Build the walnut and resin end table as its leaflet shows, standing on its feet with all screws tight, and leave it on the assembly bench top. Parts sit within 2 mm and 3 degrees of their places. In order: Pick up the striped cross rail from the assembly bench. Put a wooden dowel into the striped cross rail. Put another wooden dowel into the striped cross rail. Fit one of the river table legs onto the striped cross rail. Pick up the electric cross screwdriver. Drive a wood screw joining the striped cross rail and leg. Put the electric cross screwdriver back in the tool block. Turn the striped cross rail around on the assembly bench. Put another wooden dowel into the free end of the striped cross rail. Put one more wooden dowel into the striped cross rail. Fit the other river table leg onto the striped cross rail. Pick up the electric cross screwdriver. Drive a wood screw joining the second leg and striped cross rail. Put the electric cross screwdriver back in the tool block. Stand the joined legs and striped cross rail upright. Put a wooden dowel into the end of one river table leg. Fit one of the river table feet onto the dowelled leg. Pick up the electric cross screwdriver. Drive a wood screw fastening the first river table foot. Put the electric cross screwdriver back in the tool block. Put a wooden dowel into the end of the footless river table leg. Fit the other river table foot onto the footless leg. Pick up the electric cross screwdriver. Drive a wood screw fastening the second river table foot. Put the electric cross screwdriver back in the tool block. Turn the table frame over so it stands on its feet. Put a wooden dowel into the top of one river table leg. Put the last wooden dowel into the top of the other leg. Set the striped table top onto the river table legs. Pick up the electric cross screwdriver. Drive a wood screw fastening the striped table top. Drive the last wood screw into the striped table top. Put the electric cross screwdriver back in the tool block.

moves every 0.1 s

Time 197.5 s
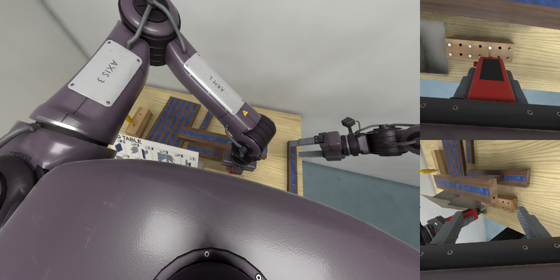C565 R580624299431571517568571483086e629548214 L525643286500600500598500478042e472536322

L499502501
L498505502
L498506501
L499506500
L499506499
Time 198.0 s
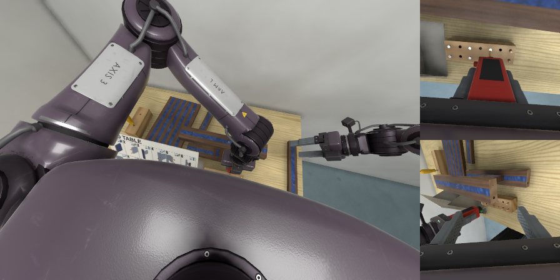C565 R580624299431571517568571482086e629548214 L525647287500600500598500478042e473538322

L499505499
L499504499
L499504499
L499504499
L498505499
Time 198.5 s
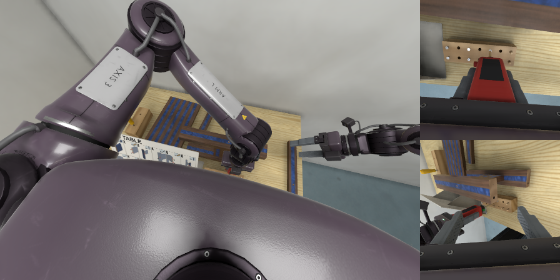C565 R580624299431571517568571483086e629548214 L525650287500600500598500478042e474540322

L498504499
hold
L498505499
hold
hold
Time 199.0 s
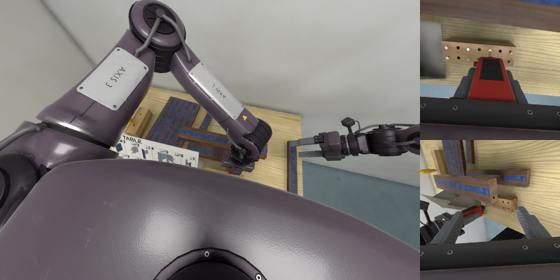C565 R580624299431571517568571483086e629548214 L525650287500600500598500478042e474540322

hold
hold
L497498500
L498490500
L499481499
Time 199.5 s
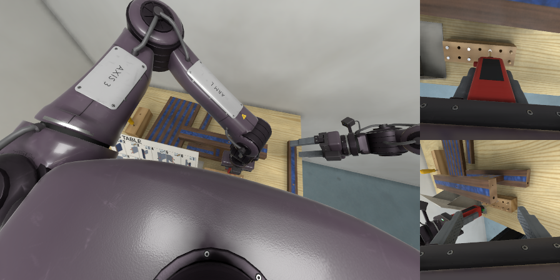C565 R580624299431571517568571482086e629548214 L525648287500600500598500478042e473539322

L499475498
L499477499
L499480499
L499484499
L498488500
